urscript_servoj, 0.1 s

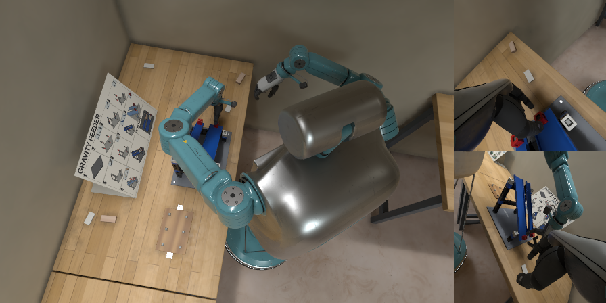R joints 40 43 -41 113 73 -74 -26, 411 -139 210, 0 0 -100, 25 97 0, 21, tips 15 22 125, 15 73 125, 6 43 74. L joints 77 12 -101 70 77 -64 23, 462 49 99, -40 31 -86, -66 56 50, 19, tips 15 -23 124, 15 -70 125, 7 -44 74. Torso joints 374. Base. Camera -54 364 1282, 29 -22 -93, -50 -86 5
servoj([0.7014, 0.7444, -0.7231, 1.9792, 1.2782, -1.2993, -0.4596]) # right
rq_move(198) # right
set_thumb([0.015, 0.022, 0.125]) # right
set_index([0.015, 0.073, 0.125]) # right
set_middle([0.006, 0.043, 0.074]) # right
servoj([1.3456, 0.2110, -1.7679, 1.2275, 1.3402, -1.1152, 0.4004]) # left
rq_move(205) # left
set_thumb([0.015, -0.023, 0.124]) # left
set_index([0.015, -0.070, 0.125]) # left
set_middle([0.007, -0.044, 0.074]) # left
set_torso([0.374])
set_base([0.000, 0.000, 0.0000])

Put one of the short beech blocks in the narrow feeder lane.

rq_move(197) # right
set_thumb([0.016, 0.022, 0.125]) # right
servoj([1.3605, 0.1966, -1.7540, 1.2104, 1.3543, -1.1356, 0.3898]) # left
rq_move(193) # left
set_thumb([0.015, -0.021, 0.125]) # left
set_index([0.015, -0.073, 0.126]) # left
set_base([0.000, 0.000, 0.0002])
